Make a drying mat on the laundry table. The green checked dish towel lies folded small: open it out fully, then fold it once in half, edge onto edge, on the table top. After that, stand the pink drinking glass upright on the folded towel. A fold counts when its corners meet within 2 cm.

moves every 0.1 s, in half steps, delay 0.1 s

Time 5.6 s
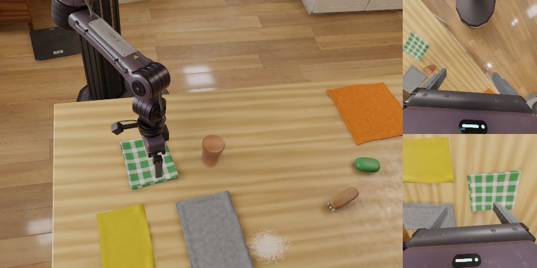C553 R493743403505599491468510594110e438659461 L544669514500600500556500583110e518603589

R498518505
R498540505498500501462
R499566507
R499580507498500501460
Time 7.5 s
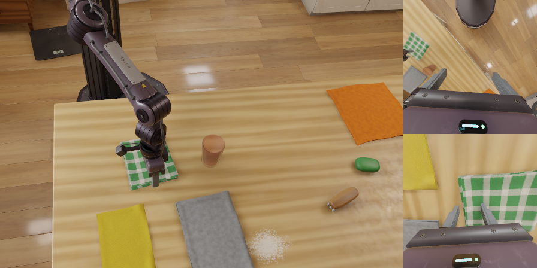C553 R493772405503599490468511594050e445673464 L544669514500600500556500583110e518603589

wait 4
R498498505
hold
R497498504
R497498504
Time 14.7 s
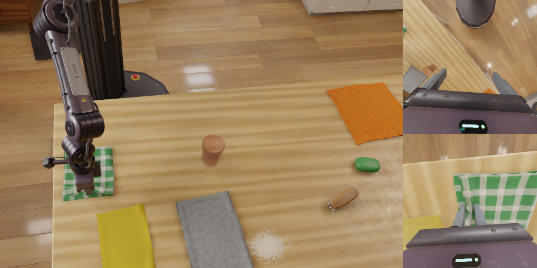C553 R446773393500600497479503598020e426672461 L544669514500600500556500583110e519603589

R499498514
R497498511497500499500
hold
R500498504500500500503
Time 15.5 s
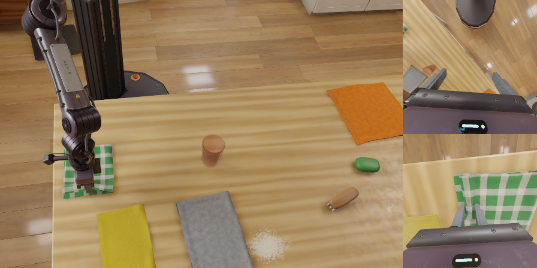C553 R446773395501600495479505598023e419670461 L544669514500600500556500583110e519603589

hold
hold
hold
R500500504496500500489
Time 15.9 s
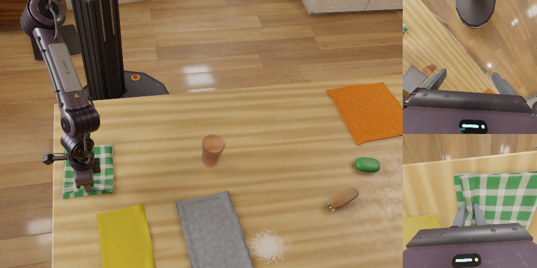C553 R445773395501600495479505598020e418670461 L544669514500600500556500583110e519603589

R499500507491500500490
R499498510490500499495
R497500511490500499500
R497500511490500499500
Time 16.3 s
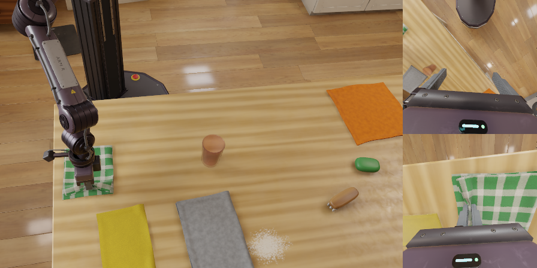C553 R445773396502599489479511597007e413668462 L544669514500600500556500583110e519603589

R499498510489500497500
R498500508492500498500
R498498508
R498482513
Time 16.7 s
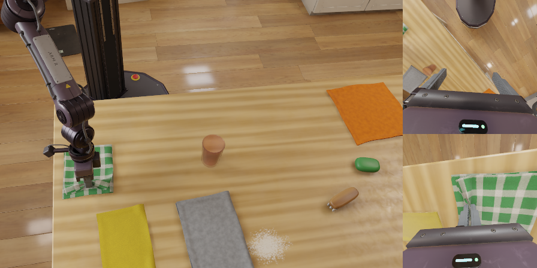C553 R445773397503598482479518596004e406667463 L544669514500600500556500583110e518603589

R496466518500500500490
R495458521
R495460519
R498474513
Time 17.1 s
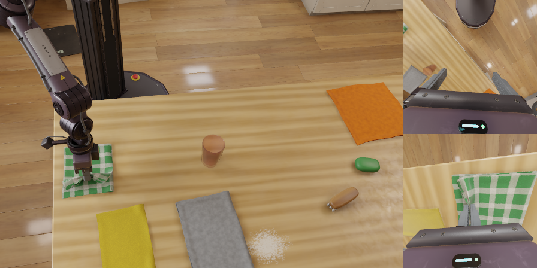C553 R444766400503598482480518596004e401664465 L544669514500600500556500583110e519603589

hold
R501498502
hold
hold
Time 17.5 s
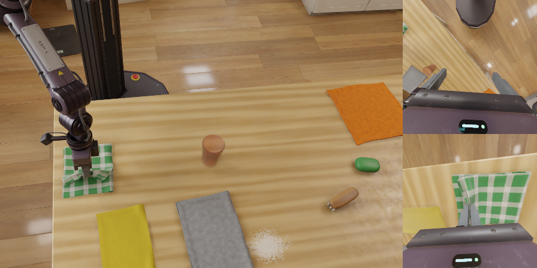C553 R444764401503598483479518596004e399663465 L544670514500600500556500583110e518603589

hold
R499484510
R496468518
R494448531
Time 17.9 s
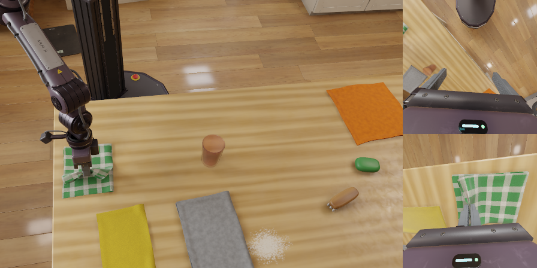C553 R444762402503598483479518596004e398663465 L544669514500600500556500583110e519603589

R492434543499500498500
R491430558
R488434569
R486448578500500500500
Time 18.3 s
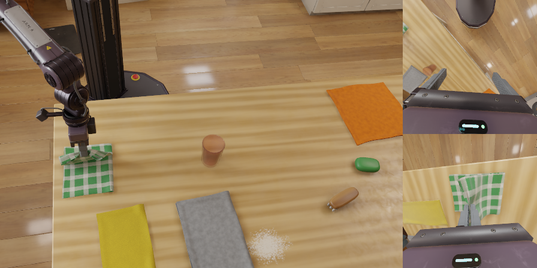C553 R443750410504598482480519596004e387660471 L544669514500600500556500583110e519603589

R486460583497500499500
R485476588e451500539
R483492594498500501500e454504541
R483506594497500499500e459502541
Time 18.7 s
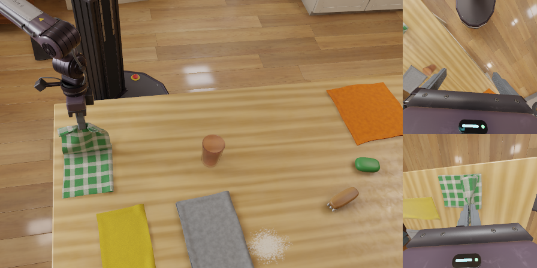C553 R439741430504598479480521596004e375659480 L544670514500600500556500583110e518603589

R484518591e465498540
R484532587e472498532
R487544580497500499500
R490554572
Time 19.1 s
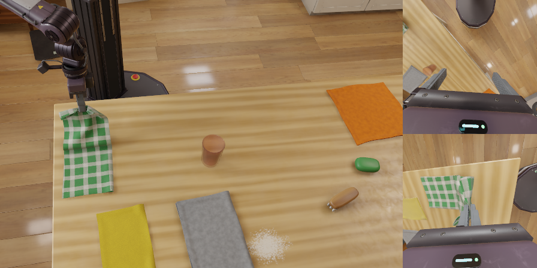C553 R435747449505597478480522595004e367659489 L544669514500600500556500583110e518603589

R489558563
R491558550
R493556541
R494552531497498499500e506504490
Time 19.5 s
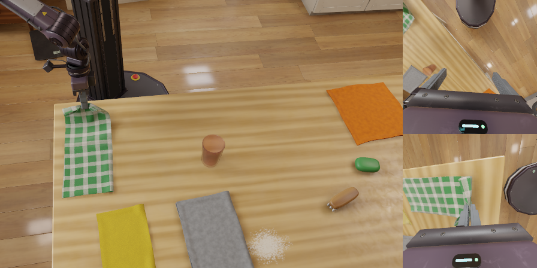C553 R433760462505597477480523595004e365657491 L544669514500600500556500583110e518603589

R496546525
R497534520
R496520514
R498508508
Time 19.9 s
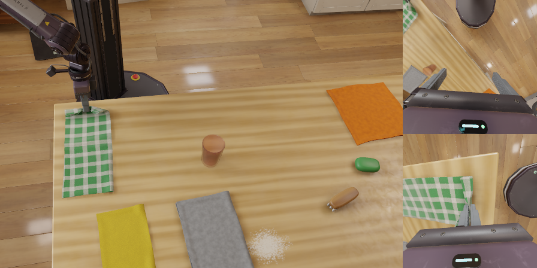C553 R432769466505597476480524595004e367657489 L544670514500600500556500583110e518603589

hold
hold
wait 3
R502500499
hold
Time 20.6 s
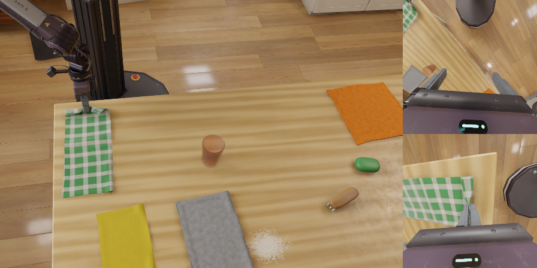C553 R432770467505597476480524595004e367657489 L544669514500600500556500583110e518603589

R501500502
hold
hold
R499498503500502500510
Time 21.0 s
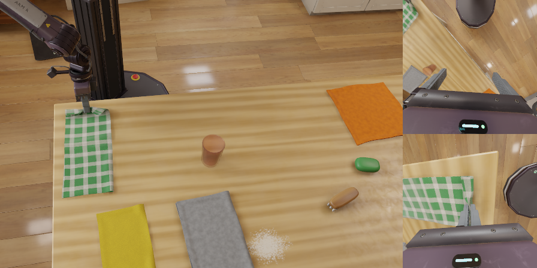C553 R433770466505597476480524595004e368657488 L544670514500600500556500583110e518603589

R499498503500502500519
R499498503502500499500
R498498505504500500522
R499500510508500502500
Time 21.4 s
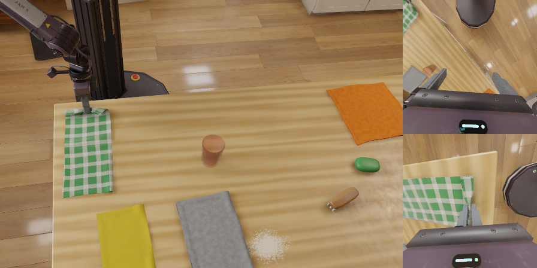C553 R432770467505597478480523595014e368657488 L544670514500600500556500583110e518603589

R497502515514500504500
R495506528518500504500
R491506542521500505500
R489502550521500505500
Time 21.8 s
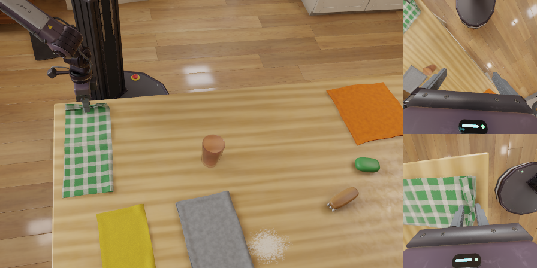C553 R432772471502599489480511597026e369658486 L544670514500600500556500583110e518603589

R489494550515500503500
R491476537510496501500
R494460517505492502500e483500523
R498456483503484501500
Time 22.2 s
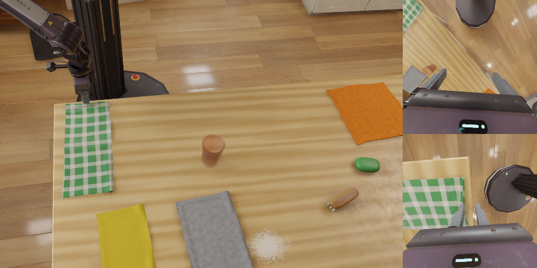C553 R429768479500600499478501597026e368657487 L544669514500600500556500583110e518603589

R500458454500474500500
R500466438500468500500
R501472431500466500503
R502476428500464500500
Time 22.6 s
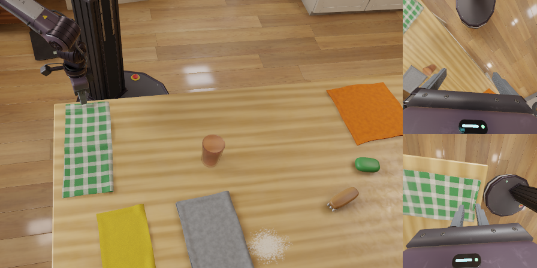C553 R429760469501600500458500591026e366657490 L544670514500600500556500583110e518603589

R501480431498464501505
R500484434498464501500
R500488434500464500500e520508475
R500490434500466500500e522508474
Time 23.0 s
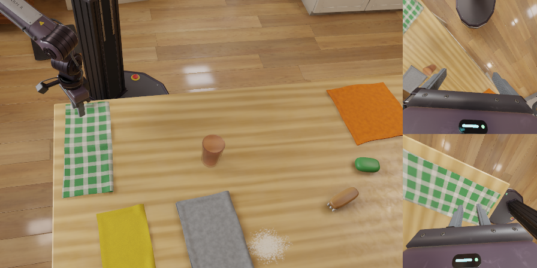C553 R430756453500600500435500576031e370657486 L544669514500600500556500583110e518603589

R500488434498466501505e526506472
R500488434498464501500
R501488436500464500503
R501490436500464500500
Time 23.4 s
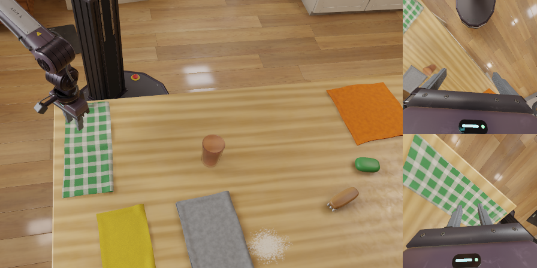C553 R430754437500600500417500555039e375659480 L544669514500600500556500583110e518603589

R501490436497464499500
R501488436497464499500
R499488436498466501505
R501488436498466501500
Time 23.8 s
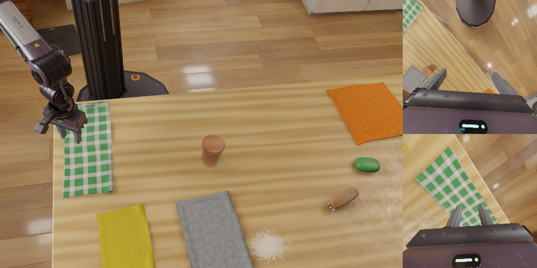C553 R430752422500600500405500530044e382659475 L544669514500600500556500583110e518603589

R500488434500464500503
R500488434500464500500
R501490436498464501500
R500490438497466499500
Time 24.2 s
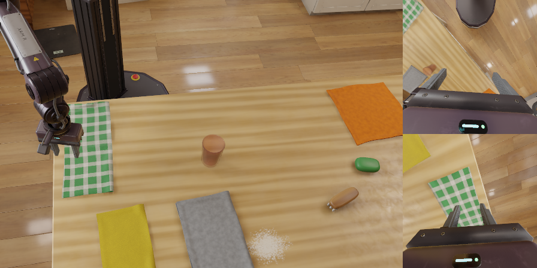C553 R430751407500600501400500504047e392661468 L544669514500600500556500583110e518603589

R501488444497468499503
R500490459498476501500
R500494475498484501500
R499496489
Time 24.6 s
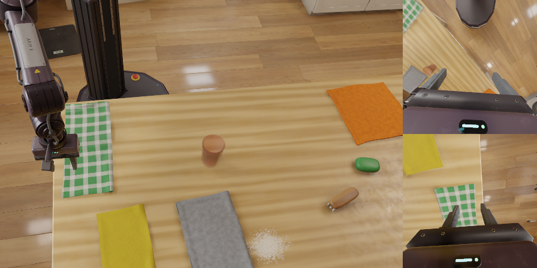C553 R431749396500600500402500483050e404662463 L544669514500600500556500583110e519603589

hold
R497496504500500500500
hold
R500498504
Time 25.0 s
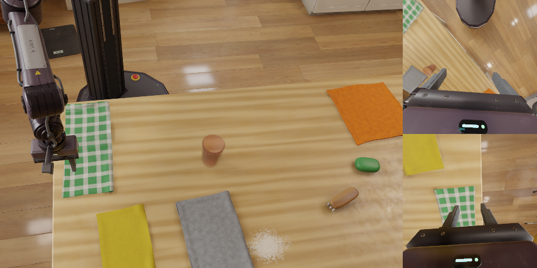C553 R431749394500600500402500481050e407662463 L544669514500600500556500583110e519603589

hold
hold
hold
R498496508
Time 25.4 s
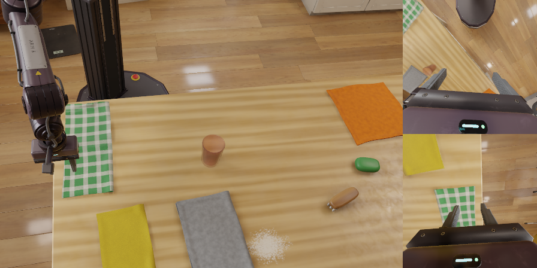C553 R431749394500600500402500480050e407662463 L544669514500600500556500583110e519603589

hold
hold
hold
R500512504
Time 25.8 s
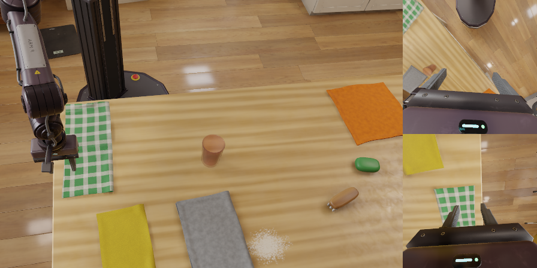C553 R431749395500600500402500481050e406662463 L544669514500600500556500583110e519603589

R500528504498502501500
R501550506499504503500
R501568506499504503500
R500572504499504503500
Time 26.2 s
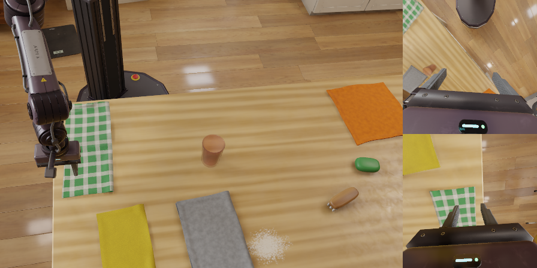C553 R431758395499600500402499482050e408665462 L544669514500600500556500583110e519603589

R500562504e539528497
R500548504e535522497
R500532504
R498520505
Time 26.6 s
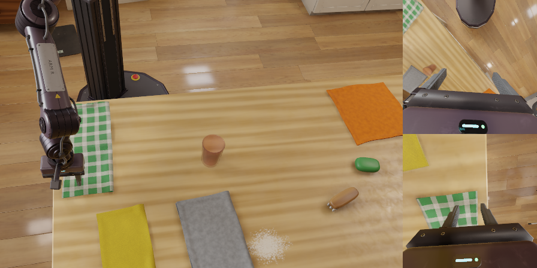C553 R431771395498600500401498484050e415670462 L544670514500600500556500583110e519603589

R498510505
R500504504
R498500505500502500490
R500498504
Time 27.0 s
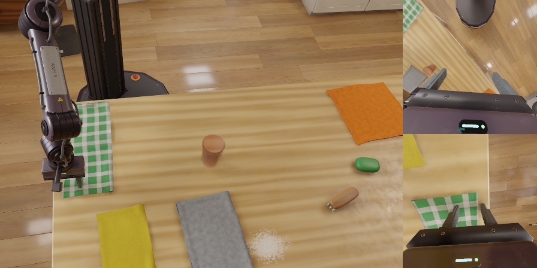C553 R431773395498600500401498484050e416672462 L544669514500600500556500583110e518603589

R503498505498500501480
R504498507
R506498506499500503472
R508498507
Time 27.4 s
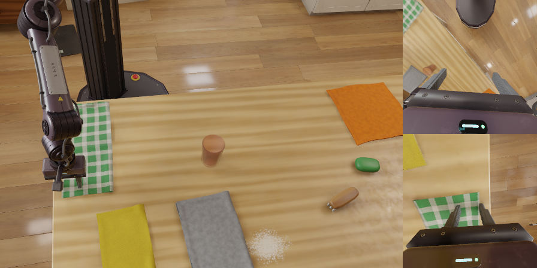C553 R432773395498600499401498484036e416672462 L544669514500600500556500583110e518603589

R508498507499500503500
R508498507498500505500
R508498507499500507500
R506498506
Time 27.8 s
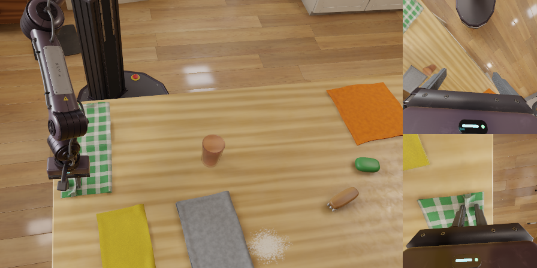C553 R434773395495600499401494484022e417672462 L544669514500600500556500583110e518603589

hold
hold
hold
R503500505499500503490
R505500504498498505490
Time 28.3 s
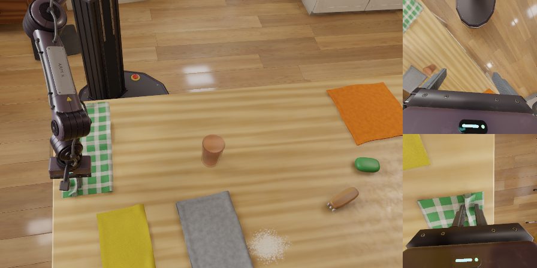C553 R434773395493600499401493484022e419672462 L544669514500600500556500583110e518603589

R507500505499498507490
R508500507498500508491
R506500506497500511494
R506500506498500513494
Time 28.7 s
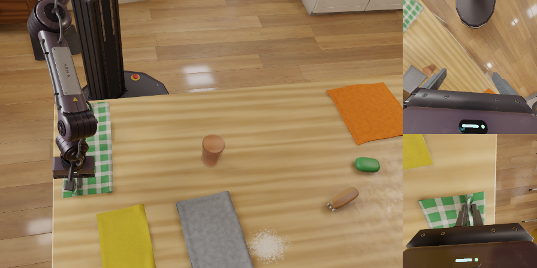C553 R436773396488599498402488484011e422672461 L544670514500600500556500583110e518603589

R506500506499500507494
R506498506
R508484507
R514466508500500500495
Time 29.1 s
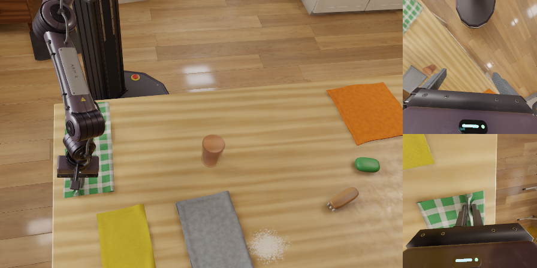C553 R437773396483599497403483484009e425673461 L544670514500600500556500583110e518603589

R516456509
R514456508
R508472507
hold
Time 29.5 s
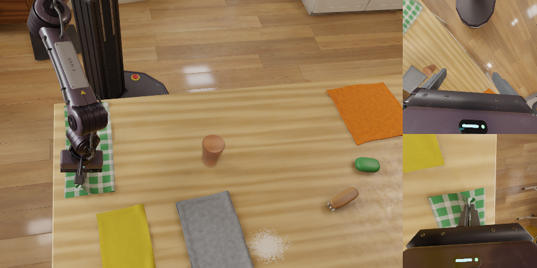C553 R440765396483599497403483484003e422669461 L544669514500600500556500583110e518603589

hold
hold
hold
hold
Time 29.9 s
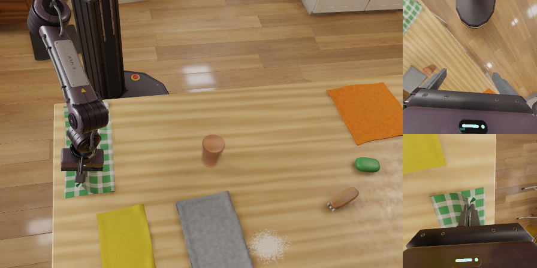C553 R441764396483598497403483484003e423668461 L544670514500600500556500583110e518603589

R507486508498500501500
R516474509496500502500
R534462511493502504500
R549454514489502506500
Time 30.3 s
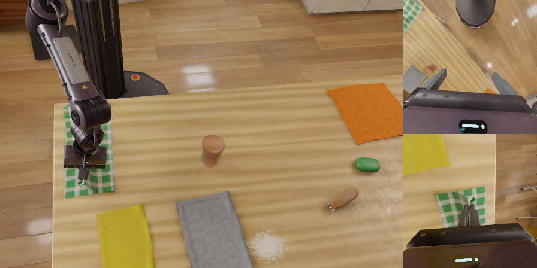C553 R443761397482598496403481485003e422667461 L544669514500600500556500583110e518603589

R563456518488500507500
R570464519488500507500
R577478519487500509500
R577490519485502510500
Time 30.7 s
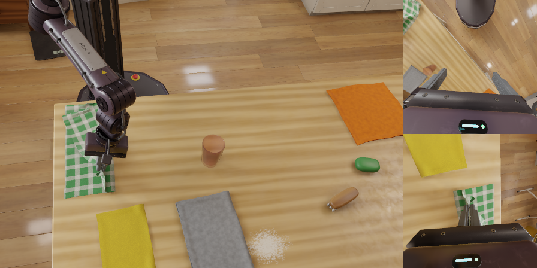C553 R458753400477596486404475487003e424663460 L544669514500600500556500583110e518603589

R577502519486502508500
R577512519486502508500
R572522519486502508500
R567532518488502507500
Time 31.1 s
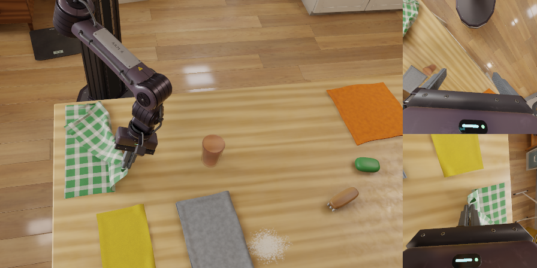C553 R475754404470593477406468492003e438665461 L544669514500600500556500583110e518603589

R556540515489500506500
R547546515491500505500
R536544512495502503500
R524540510497502504500
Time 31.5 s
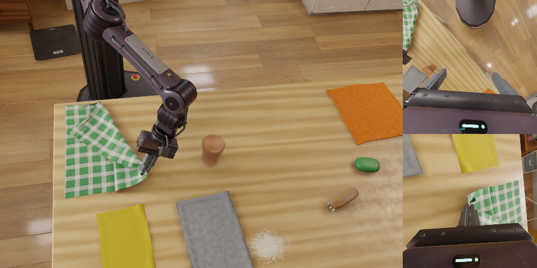C553 R487763406467590471407464495003e455672467 L544669514500600500556500583110e518603589

R510534510
R508516510e563540561
R505500504e548526549
Re520510523
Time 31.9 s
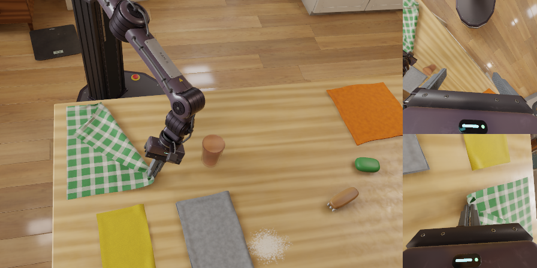C553 R491770406465589470408462496003e470681479 L544669514500600500556500583110e518603589

hold
R494494506
hold
hold
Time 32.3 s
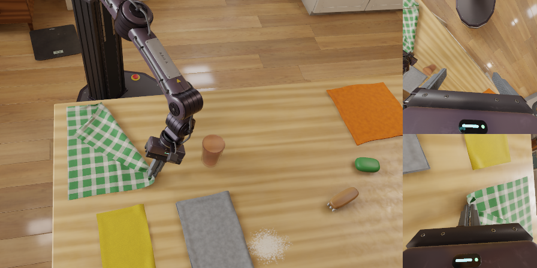C553 R492771406465589470408462496003e473682481 L544669514500600500556500583110e518603589

hold
hold
R493494508500500500507e491498491
R495494507499498498521e478496480
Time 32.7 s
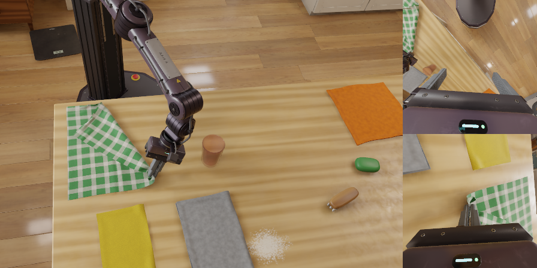C553 R492771406465589470408462496003e473682481 L544669514500600500556500583110e518603589

R499492503497498495500e464490467
R496496509501498493522e450484459
R497498511504496486500e435480456
R502500512505494479500
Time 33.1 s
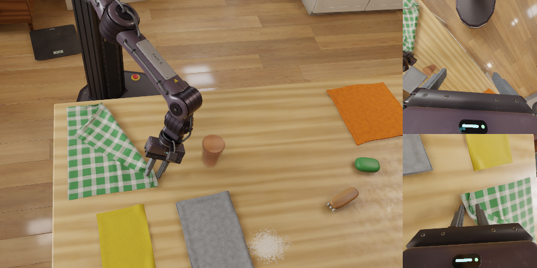C553 R492771406469590470406466494026e464679474 L544670514500600500556500583110e518603589

R515500510505492472500
R522502511506490469500
R531502510506492469500
R538498511504492470500
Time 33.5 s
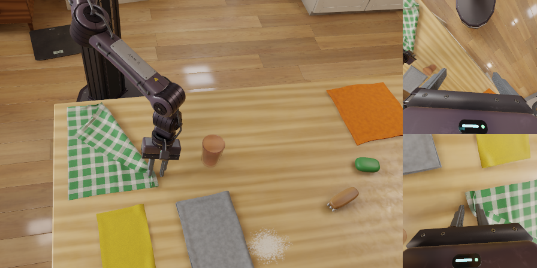C553 R496771408490596472402486488026e447675465 L544669514500600500556500583110e518603589

R541488512503492476500
R533474514504492482503
R506462519504488491500
R473456526505482497506
